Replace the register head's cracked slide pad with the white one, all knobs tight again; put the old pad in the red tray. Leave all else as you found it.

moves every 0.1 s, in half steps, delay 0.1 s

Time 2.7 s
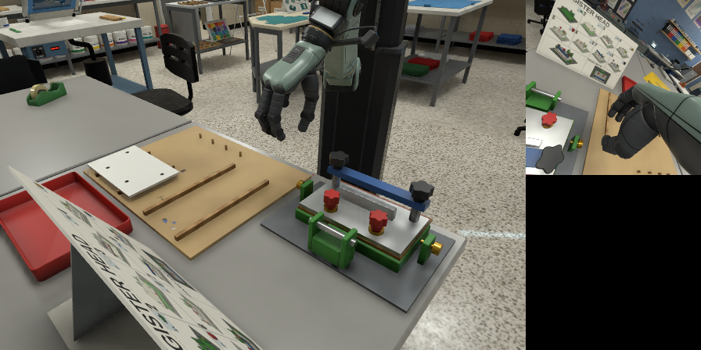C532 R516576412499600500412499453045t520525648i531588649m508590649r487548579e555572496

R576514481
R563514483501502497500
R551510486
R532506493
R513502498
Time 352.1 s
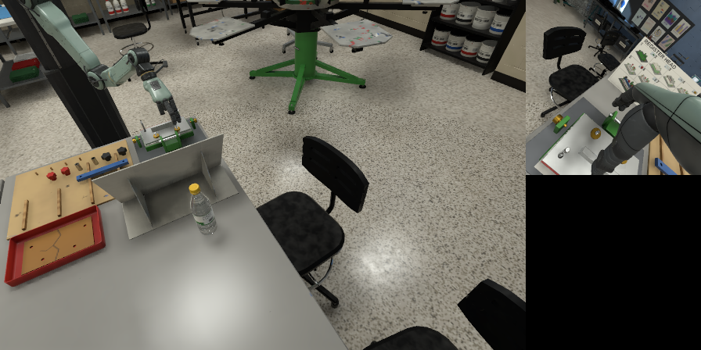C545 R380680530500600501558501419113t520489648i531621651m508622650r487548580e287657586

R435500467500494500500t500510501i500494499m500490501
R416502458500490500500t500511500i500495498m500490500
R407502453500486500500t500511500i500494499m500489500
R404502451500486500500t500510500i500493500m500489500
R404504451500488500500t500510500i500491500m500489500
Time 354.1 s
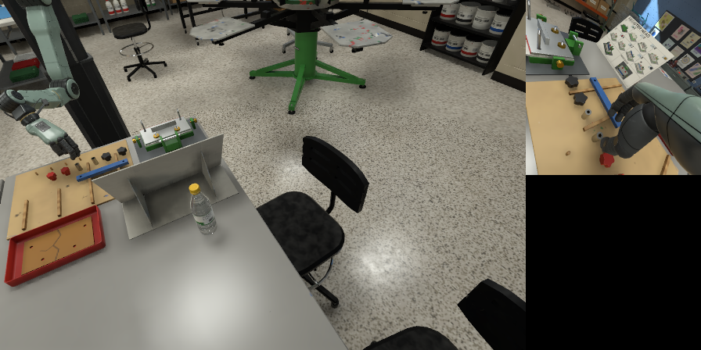C545 R279688478501600500589499454045t520524649i531589650m508589650r487548580e246661569

R416508458
R425506462
R441504469
R456504478
R476502489
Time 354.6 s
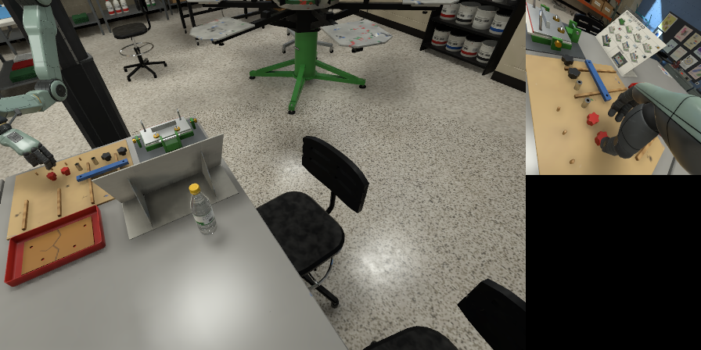C545 R258690467501600500590500457046t520524649i531589650m508589650r487548580e238656558

hold
hold
hold
hold
hold
hold
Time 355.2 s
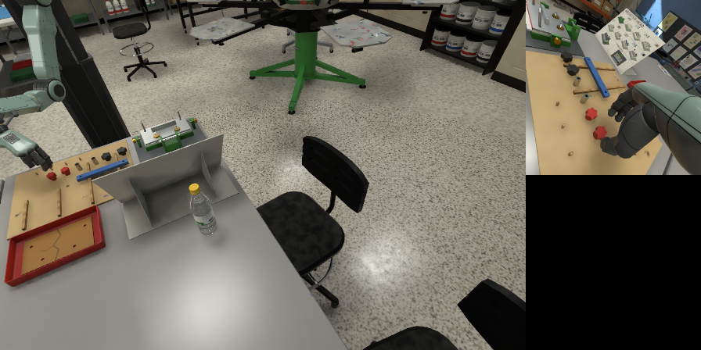C545 R256690466500600500590500457046t520524649i531589650m508589650r487548580e237655557

R504520498
R508540496
R507550498
R503550500
R500542500
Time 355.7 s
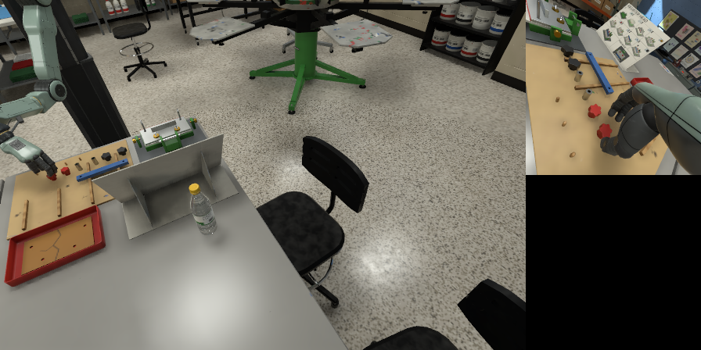C545 R257699465500600500590500457046t520524649i531589650m508589650r487548580e238656557

R500528500t500502500i500499500m500498500
R500514503t500505500i500495500m500495500
Rt499508500i500492500m500492500
R500500500t499510500i500490500m500490500
Rt500510500i500489500m500490500
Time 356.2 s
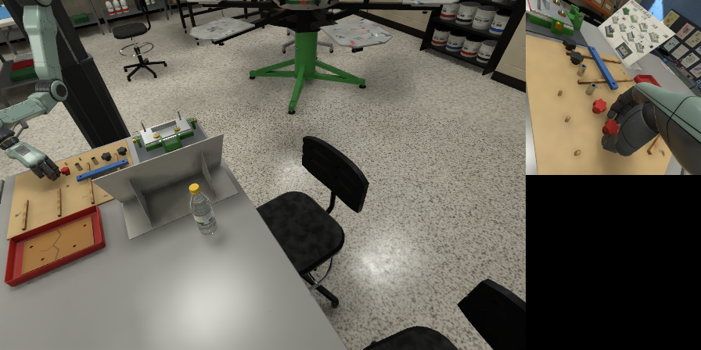C545 R257704466500600500590500457033t519531649i531582650m508582650r487548580e238657559

Rt500502500i500499500m500499500r500500499
Rt501506498i499499499m500497498r500500497
Rt501513496i499497498m500495497r500500496
Rt501513496i499494498m500493497r500500496
Rt500511497r500500497
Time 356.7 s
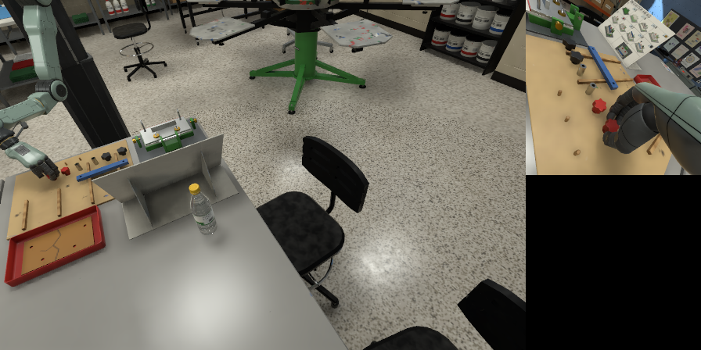C545 R257704466500600500590500457023t520536648i530578649m508579650r487548576e238656559

Rt500508498i500495499m500494498r500500497
R500496500r500500497
R502478501i500496499r500501497
R506460502r500501497
R517458508
